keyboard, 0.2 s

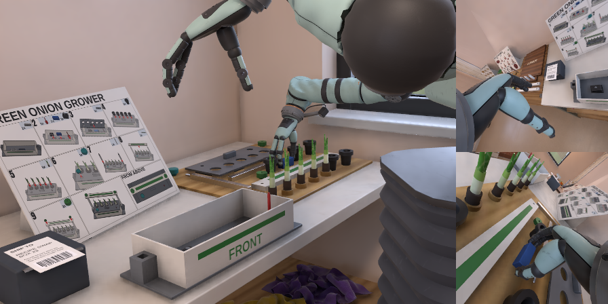R 144 390 1432, 0 100 0, -68 0 -73, 52, tips 13 7 105, 21 71 105, 6 71 106. L -28 86 703, 0 100 0, 100 0 4, 81, tips 13 10 103, 18 -89 104, 3 -90 105. Base. Camera 421, -1 25 97, 100 5 0

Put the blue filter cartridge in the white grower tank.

R> x6 thumb 0 4 0 index -1 -4 0 middle 0 -5 0
